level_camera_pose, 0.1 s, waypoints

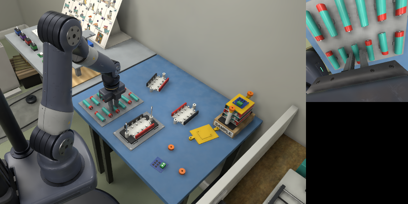R -147 857 842, 1 100 0, 73 0 69, 17. Base. Camera 878, 3 70 72, 100 -4 0
R463714461501600500573500569017 B500500500

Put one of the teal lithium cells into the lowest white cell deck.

R466711458501600500573500568000
